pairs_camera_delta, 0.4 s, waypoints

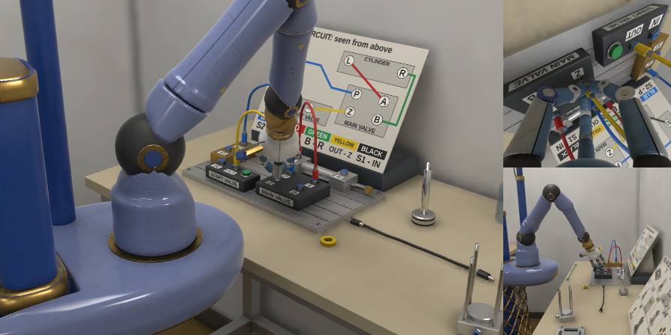R 55 4 1652, -3 55 84, 2 -84 55, 6, tips 0 -8 144, 11 4 145, -12 4 144. Base. Camera 731, 0 -92 -40

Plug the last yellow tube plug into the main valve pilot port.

position x=+1 y=-4 z=-1 rotation rx=+0.1 ry=+0.0 rz=-0.1 grip=-4 thumb thumb_x=+0 thumb_y=+13 thumb_z=-8 index index_x=-22 index_y=-10 index_z=-15 middle middle_x=+22 middle_y=-9 middle_z=-14 | base forward=+0 left=+0 turn_left=+0.0
